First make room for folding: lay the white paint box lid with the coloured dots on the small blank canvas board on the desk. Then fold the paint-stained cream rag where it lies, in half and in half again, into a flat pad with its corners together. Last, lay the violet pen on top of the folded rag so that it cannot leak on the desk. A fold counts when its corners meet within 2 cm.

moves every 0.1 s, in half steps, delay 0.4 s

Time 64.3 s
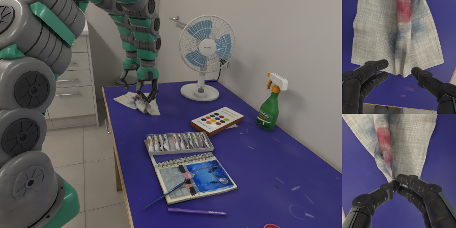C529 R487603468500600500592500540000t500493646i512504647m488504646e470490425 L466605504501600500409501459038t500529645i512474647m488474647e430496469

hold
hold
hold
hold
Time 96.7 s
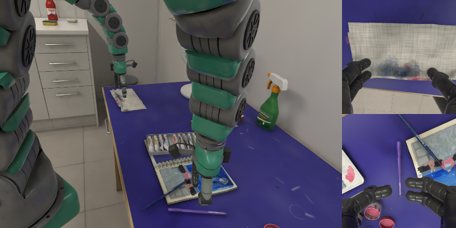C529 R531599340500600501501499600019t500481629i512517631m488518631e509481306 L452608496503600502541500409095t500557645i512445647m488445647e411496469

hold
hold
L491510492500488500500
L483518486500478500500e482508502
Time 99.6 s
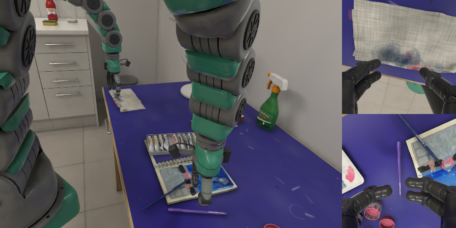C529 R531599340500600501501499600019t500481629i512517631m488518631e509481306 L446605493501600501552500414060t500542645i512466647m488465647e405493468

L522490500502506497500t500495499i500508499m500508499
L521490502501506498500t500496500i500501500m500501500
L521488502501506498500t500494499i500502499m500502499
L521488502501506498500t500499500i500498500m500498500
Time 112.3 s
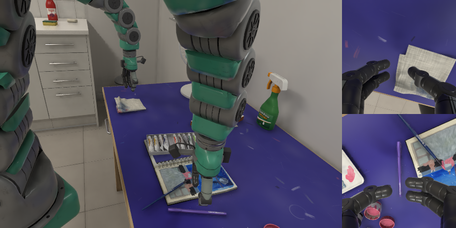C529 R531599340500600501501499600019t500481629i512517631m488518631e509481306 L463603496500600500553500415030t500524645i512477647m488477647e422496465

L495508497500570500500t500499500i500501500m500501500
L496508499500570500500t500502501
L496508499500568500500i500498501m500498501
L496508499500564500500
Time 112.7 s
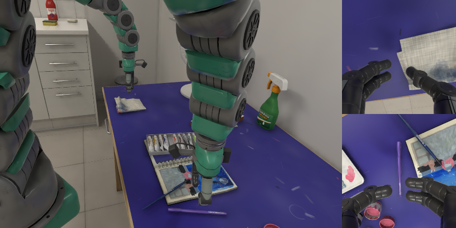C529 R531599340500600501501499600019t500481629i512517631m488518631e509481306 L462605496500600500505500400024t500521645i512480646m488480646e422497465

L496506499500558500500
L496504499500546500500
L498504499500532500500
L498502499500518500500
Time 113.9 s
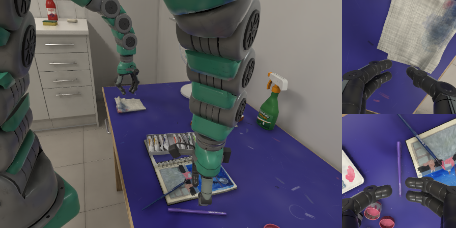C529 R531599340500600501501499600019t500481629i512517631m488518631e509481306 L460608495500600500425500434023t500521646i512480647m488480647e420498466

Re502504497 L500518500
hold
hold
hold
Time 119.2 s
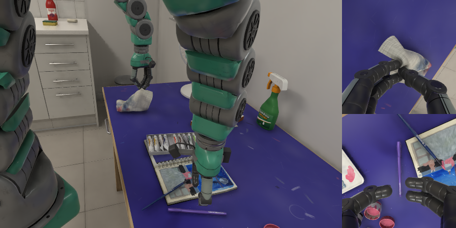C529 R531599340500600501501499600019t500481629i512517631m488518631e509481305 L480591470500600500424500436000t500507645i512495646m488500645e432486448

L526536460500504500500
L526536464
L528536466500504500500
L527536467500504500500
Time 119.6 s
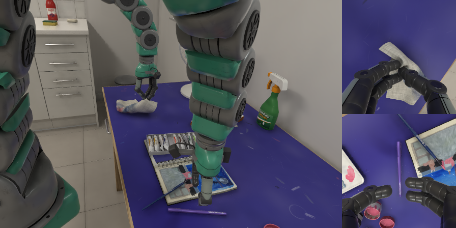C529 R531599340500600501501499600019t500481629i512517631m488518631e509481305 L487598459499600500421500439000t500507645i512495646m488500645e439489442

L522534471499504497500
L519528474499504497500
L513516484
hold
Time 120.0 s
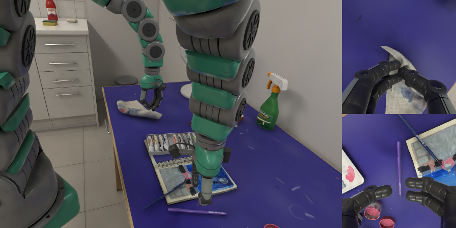C529 R531599340500600501501499600019t500481629i512517631m488518631e509481305 L493606451499600500420499441000t500507645i512495646m488500645e447494436

hold
hold
Ri500501500
Rt500494507i500506506m500506506
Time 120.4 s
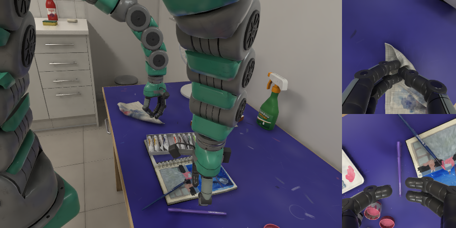C529 R531599340500600501501499600019t500481629i512517631m488518631e509481305 L496611447499600500418500442000t500507645i512495646m488500645e451498433

Rt500477516i500524516m500523516
Rt500461517i500543517m500543517
Rt500453509i500548509m500548509
Rt500468501
Rt500484498
Rt500493498i500506498m500505498
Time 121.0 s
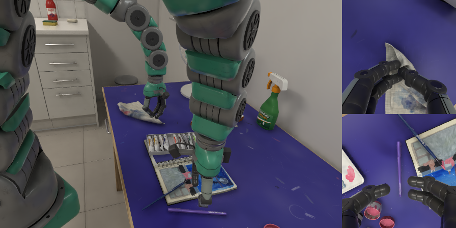C529 R531599340500600501501499600034t500474637i512525638m488525638e509481305 L496611447500600500418500442000t500507645i512495646m488500645e451498433

Ri500502499m500502499
hold
R499496504t500510500i500495500m500495500 L502500497t500491495i500508496m500504497
R499490512t500512500i500489500m500489500 L506502492t500500498i500499499m500494500
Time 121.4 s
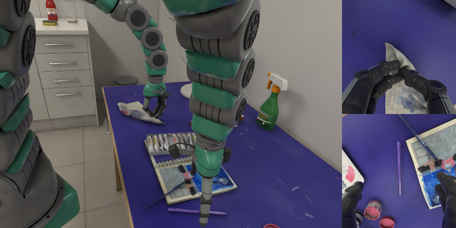C529 R531599340500600501501499600126t500429647i512572648m488572648e509481305 L496611447500600500418500442000t500507645i512495646m488500645e451498433

R498484518t500511500i500489500m500489500 L508502488t500511500i500488500m500485501
R496478524t500508499i500490499m500490499 L508502488t500515501i500485500m500485501
R495474533500498500500t500506499i500490499m500490499 L508502488t500514502i500486501m500484502
R493474543t500505500i500489500m500489500 L510504488t500507501m500490501
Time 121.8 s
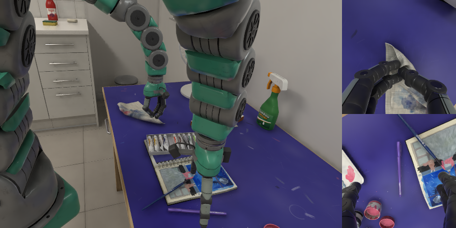C529 R531599340500600501501499600126t500428646i512572647m488572647e509481306 L496611447500600500418500442000t500507645i512495646m488500645e451498433

R491476549500496500500t500505500i500488500m500488500 L510504488i500497500
R491478554500494500500t500506500i500488500m500488500 L509502487
R489484557500492500500t500508500i500488500m500488500 L508502488
R487492559500490500500t500508500i500488500m500488500 L508502488
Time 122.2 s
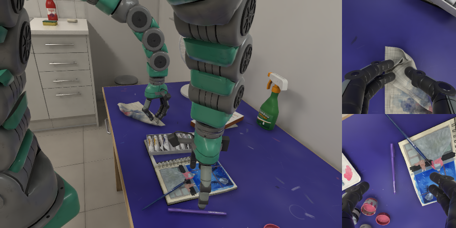C529 R531594346500600501500499600099t500441646i512558647m488557647e507479308 L498611444500600500418500442019t500520645i512482646m488485646e453499431

R487496559500488500500t500508500i500488500m500488500 L508492491
R489498560500488500500t500509500i500488500m500488500e509506544 L505474496e492488494
R489500560500488500500t500509500i500488500m500488500 L499452502500498500500
R489500560500488500500t500510500i500488500m500488500 L496430507500492500500
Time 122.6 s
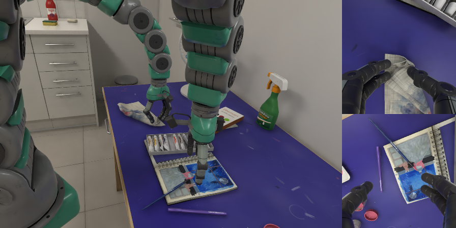C529 R529590357500600501496499600078t500448646i512543647m488543647e507476316 L500612441500600500418500442026t500522646i512479646m488479647e454500429

R489500560500488500500t500512500i500495500m500495500 L486436524499480502500
R488500562501488498500t500512500i500495500m500495500 L476466547499462502500
R486502561501488498500t500512500 L467494560499448502500
R487502559500488500500t500502499i500497499m500497499 L465506563499444502500
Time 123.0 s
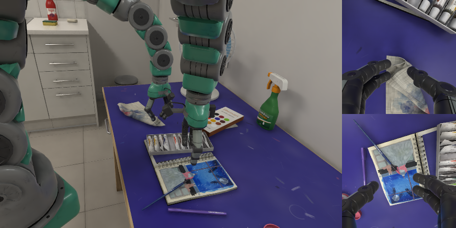C529 R526589370500600500487500599054t500458646i512529647m488529647e509477326 L501607440500600500419500442026t500522646i512479646m488479647e453497428

R487502559502488501500t500505498i500494498m500494498 L464508565500442500500
R487500559503488499500t500501500i500499500m500499500 L464508565502442501500
R487502559501490498500t500506499i500498500m500498500 L465506563502444501500
R486504561500492500500t500509498i500495499m500495499 L466506566500444500500
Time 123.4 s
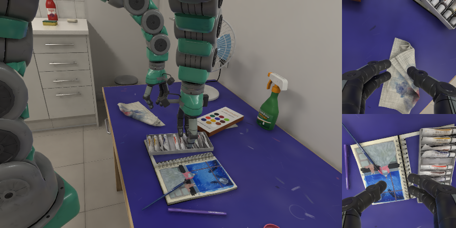C529 R524589382500600500479500598032t500472646i512522647m488522647e509477338 L496598449500600500436500423026t500522646i512479646m488479647e447491433

R485504559500492500500t500500501i500502501m500502501 L466506566500444500500
R484506557501492498500t500499501 L466508566500444500500
R484508557501494498500 L466508562500446500500
R484508557500496500500m500502500 L469508558502450501500e475516534
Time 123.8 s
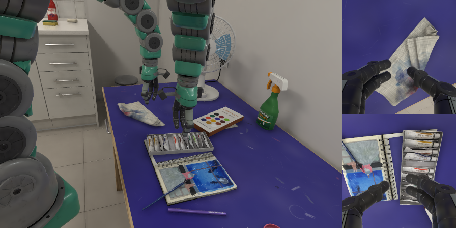C529 R521590395500600500471500596026t500476645i512519646m488519646e509478349 L489600463500600500473500404026t500522646i512479646m488479647e442492443

R483508558500496500500i500501500 L472506549502456501500
R483508558501496498500 L478506536500466500500
R484508557501496498500 L487504523500480500500
R485508555501496498500 L495502511502492501500
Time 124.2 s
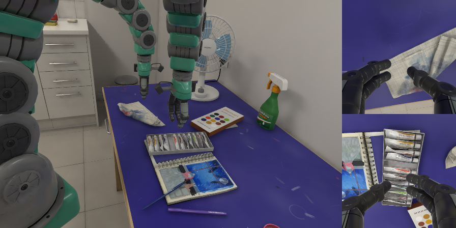C529 R518591409500600500465500594025t500478645i512520647m488520647e508480364 L481601478500600499519499402026t500522646i512479646m488479647e435494454

R484508549501496498500
R487508542501496498500 L500498500
R491506532
R492502526502498501500
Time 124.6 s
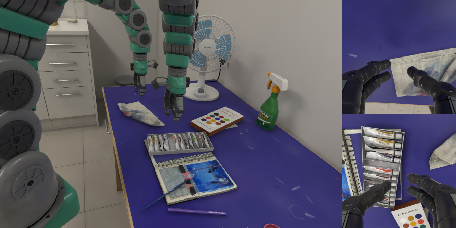C529 R515592420500600500463500593025t500478645i512521647m488521646e506481373 L477602485500600499539499408026t500522646i512479646m488479647e433496457

R496500517
R498500506
hold
hold
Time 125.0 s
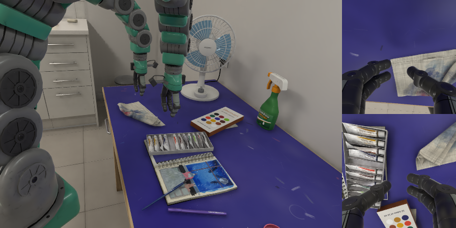C529 R512594429500600500461500592025t500478645i512521647m488521646e503483382 L477602485500600500540500408026t500522646i512479646m488479647e433496457

hold
R495508516500504500500i500499500m500499500 L501506498500502500500t500499500i500501500m500501500
R486518532500510500500t500504499i500495499m500496499 L504512498500504500500
R479526546500514500500t500501500i500498500m500499500 L504518498500504500500
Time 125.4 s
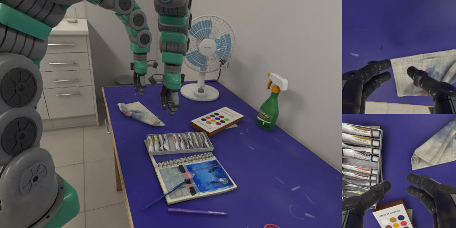C529 R511594431500600500460499592025t500478645i512521647m488521646e502484383 L477602485500600500539500408026t500522646i512479646m488479647e433496457

R476530554500516500500t500505499i500495499m500496499 L504520498500504500500
R477538552501516498500t500500501i500501500m500500501 L505520496500506500500
R483544544501514498500i500501500e484534547 L505520496500506500500
R489546524t500498501e495536530 L504516498500506500500
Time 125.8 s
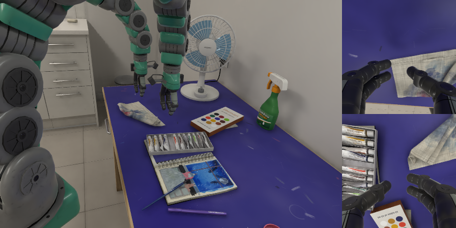C529 R510596435500600500463499593024t500479645i512520647m488520646e501485387 L477603485500600500538500408025t500522646i512479646m488480647e434497457

R493540510 L504512498
R498522503
R500508500
L500500500
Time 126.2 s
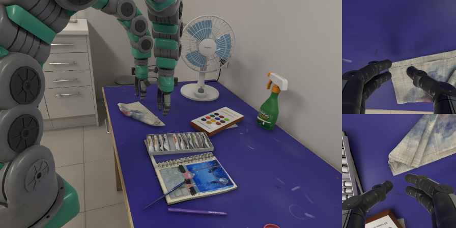C529 R506604445500600500474500596020t500481645i512518646m488518647e497491399 L478608484499600500535500406024t500521646i512480646m488480647e436500457

hold
L500502500
R502510501500498500500 L500512500
R503522502500494500500 L502522501
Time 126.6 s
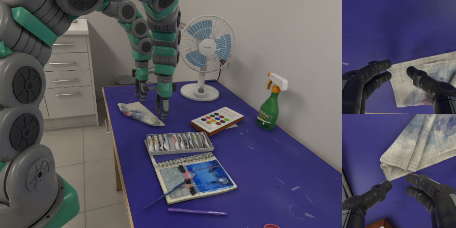C529 R505609446500600500474500597021t500480646i512519646m488519647e497495402 L478609484499600500533500406024t500521646i512480646m488480647e437501457

R503524502500494500500 L502524501
R502520501500496500500 L500520500
R500518500 L498518499
R500516500 L498516499
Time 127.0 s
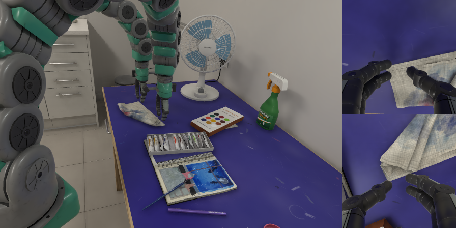C529 R505610446500600500474500597021t500480646i512519646m488519647e497495402 L478610484499600500533500406024t500521646i512480646m488480647e437501457

hold
L500506500
hold
hold
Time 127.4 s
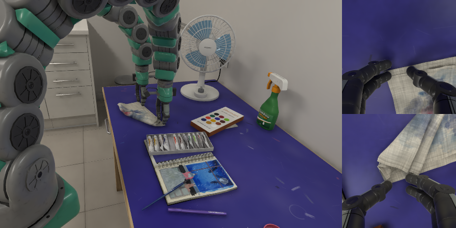C529 R505614447500600500471500596021t500480646i512519646m488519647e498499404 L479615484499600500533500406024t500521646i512480646m488480647e438504457

Rt500503500i500498500m500496499 Lt500497500i500502500m500502500
Rt500505500i500496500m500494499 Lt500495500i500504500m500505500
R500506500m500494500 Li500504500
Rt500505500i500496500m500496500 Lt500495500i500504500m500504500
R500504500t500505500i500495500m500496500 L497504501t500500499i500504500m500504500
Rm500495500 Li500504500m500504500
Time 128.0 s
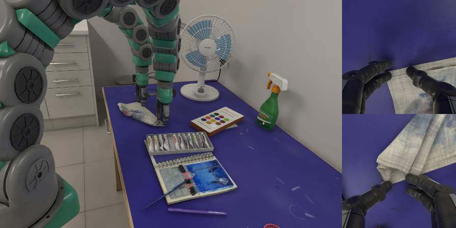C529 R505615447500600500471500596019t500481645i512518646m488517647e498499404 L479615484500600500533500406022t500520645i512481646m488481646e438505457

Rt500504500i500501500m500495500 Li500504500m500504500
Rt500504500i500501500m500495500 L498506499i500504500m500504500
Rt500504500m500495500 Lt500501500i500504500m500504500
Rt500504500m500495500 Li500504500m500504500
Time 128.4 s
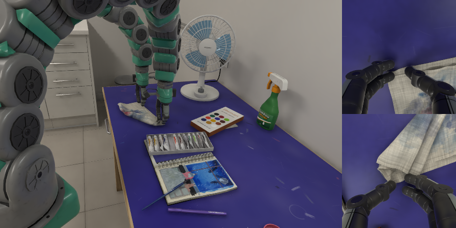C529 R505615447500600500471500596008t500488645i512516647m488511647e498499404 L479615484500600500533500406016t500519645i512486646m488487646e438505457

R500506500t500504500m500495500 Li500505500m500503501
Rt500504500m500495500 Lm500503501
Rt500504500 Lt500501501i500505500m500504501
Rt500503500m500498499 Li500505500m500504501
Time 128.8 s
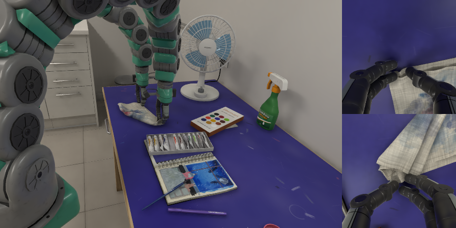C529 R505615447500600500471500596001t500493645i512517646m488505647e498499404 L479615484500600500533500406012t500520645i512490646m488492646e438505457

R500504500t500505498i500495499m500494498 L498506499i500505500m500504500
Rt500510495i500491498m500490496 Lt500498500i500501500m500501500
R500506500t500513493i500489496m500487494 Lt500493498i500504498m500504498
Lt500488496i500507496m500507496
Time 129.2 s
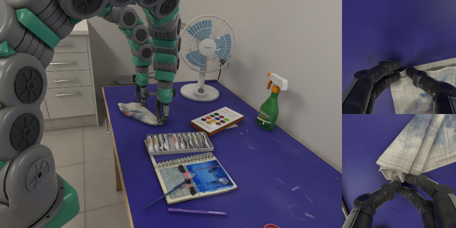C529 R505615447500600500471500596000t500495646i512517647m488503647e498499404 L479615484500600500533500406008t500520645i512495647m488496646e438505457

Lt500487496i500508496m500508496
R501504498500500500500i500494498 Li500506497
hold
Li500503499m500507498
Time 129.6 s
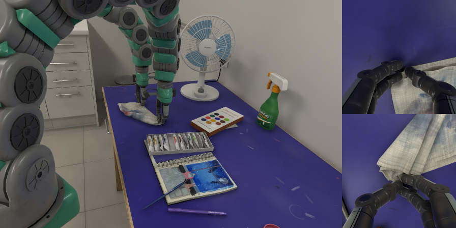C529 R505615447500600500471500596000t500498644i512511645m488502647e498499404 L479616484500600500533500406000t500516644i512501645m488501645e438505457

Lt500491497m500507497
Li500503499
L499502502i500504499
R499500502 L501500498m500507497
R495496504 L502494494t500491496i500504498
R493486503 L501486491
R493476500 L498476492t500491496m500508496
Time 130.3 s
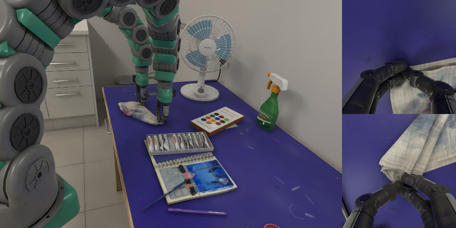C529 R505615447500600501471499596000t500498644i512512645m488502647e498499404 L479615484500600500533500406000t500514644i512505644m488502645e438505457

R492464497 L493466493
R489456495 L489456491
R487450494 L489450491
R488448492 L491448492
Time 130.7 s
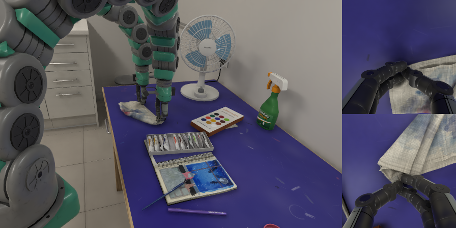C529 R504613447500600500471500596000t500498644i512511645m488502647e497498404 L479613483500600500533500406000t500513644i512505644m488501645e438504457

R490454493 L491454492
R492462494 L492462494
R495476497 L495476497
hold
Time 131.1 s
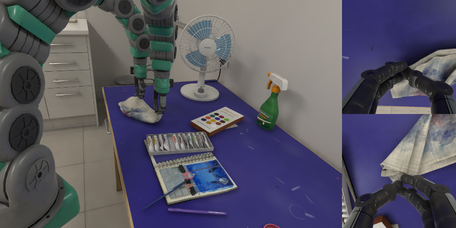C529 R502604446500600501471499596000t500498644i512511645m488502647e495491401 L477604481500600500533500406000t500513644i512505644m488502645e434496455

L500498500
hold
hold
hold
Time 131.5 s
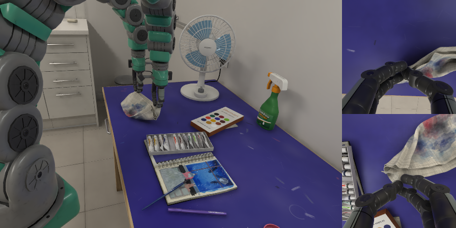C529 R500597445500600501471499596000t500498644i512511645m488502647e493486397 L475597479500600500533500406000t500512644i512505644m488501645e431490454

hold
R491484506 L494486506500502500500
R482470512500502500500 L486470514500504500500
R473456518500506500500 L478454522500504500500i500505498
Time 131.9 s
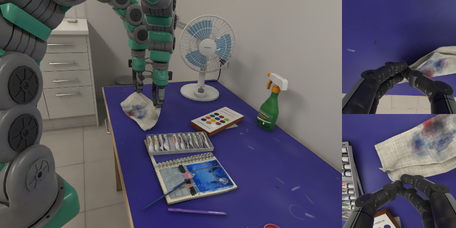C529 R500597445500600500471500596000t500498644i512511645m488502647e494486397 L475597480499600500533500406000t500512644i512505644m488502645e431490454

R467446521500506500500 L475446527500506500500
R469452518500504500500 L479454524
R482478509 L488476511i500501498m500501498
hold
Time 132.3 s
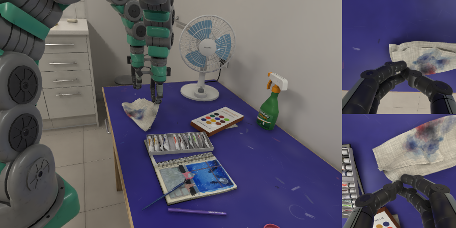C529 R498593447500600501472499596000t500498644i512511645m488502647e492484397 L473593482500600500531500405000t500511643i512504644m488505644e429488455

Li500502498
R500500500 L500500500t500497500i500500499m500499500
Lt500503502i500496502m500496502
hold
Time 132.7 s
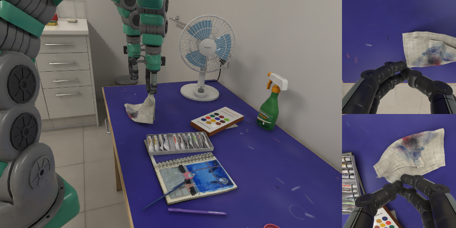C529 R493585450500600501474499597000t500498644i512511645m488502647e486478398 L470585485500600500529500404000t500510643i512503644m488503644e424483456

L501502498m500497501
R501510496 L509512497500502500500t500503501i500494501m500494501
R501522491 L521526494t500507501i500487501m500487501
R502532489 L532540492500504500500t500509501i500482501m500482501
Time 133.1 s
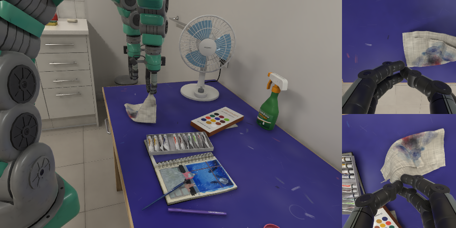C529 R493585450500600501474499597000t500498644i512511645m488502647e486478398 L470585485500600500529500404000t500511644i512500645m488501645e424483456

R503538488 L535546490500506500500i500484501m500484501
R503542485 L538546489501506498500t500504500
R504542483 L539544492501506498500t500502500
R505542484 L539548492501506498500
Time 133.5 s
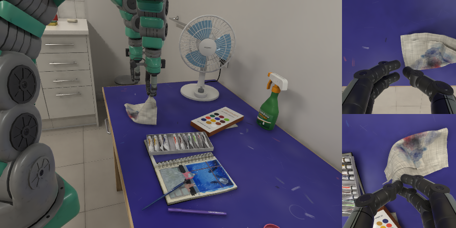C529 R493588449500600500474500597000t500498644i512511645m488502647e487479398 L473589484500600500528500404008t500516645i512492646m488492646e427485455

R502540487500500500500 L538548489501506498500
R502534487 L533540490
R502524489 L526532493501504498500
R501514496 L515522496
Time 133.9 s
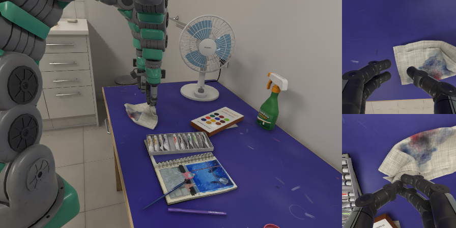C529 R494597445500600500474500597000t500498644i512511645m488502647e489484399 L481599482499600499524500403026t500522646i512479647m488479647e436493454

R500504500 L506508499
hold
hold
hold
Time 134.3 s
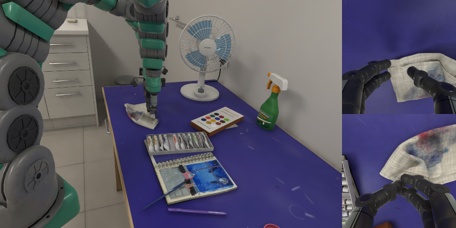C529 R494604443500600500474500597000t500498644i512511645m488502647e491487400 L487607481500600500520500402027t500522646i512479647m488479647e443501452

hold
hold
hold
hold
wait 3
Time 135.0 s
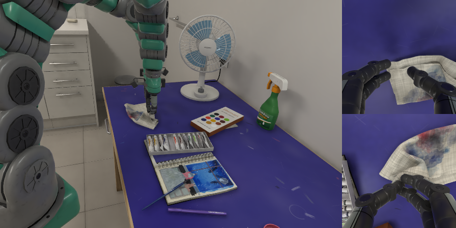C529 R494604443500600500474500597000t500498644i512511645m488502647e491488400 L488607481500600500520500402027t500522646i512479647m488479647e444501452

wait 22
L500514500
L500526500
L500530500
L501526498
L501522498
L500518500
hold
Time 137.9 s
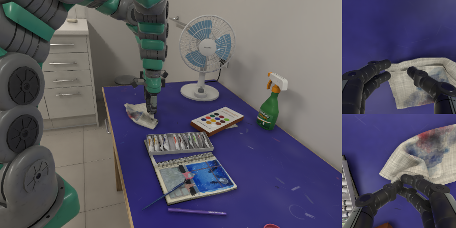C529 R494604443500600500474500597000t500498644i512511645m488502647e491488400 L488611481500600500520500402027t500522646i512479647m488479647e445503453

hold
hold
hold
L500502500
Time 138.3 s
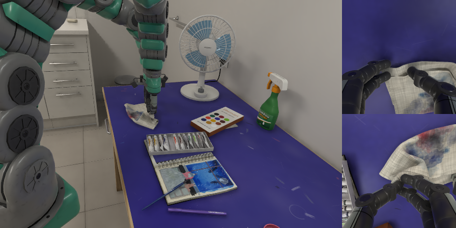C529 R494604443500600500474500597000t500498644i512511645m488502647e491488400 L488615481500600500520500402027t500522646i512479647m488479647e446506453

L500506500
hold
L501508498
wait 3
Lt500495500i500506499m500504500
L500506500i500506500
Lm500504500
Lt500496500i500505500m500504500
Lt500496501i500505500m500504501
Lt500496501i500505500
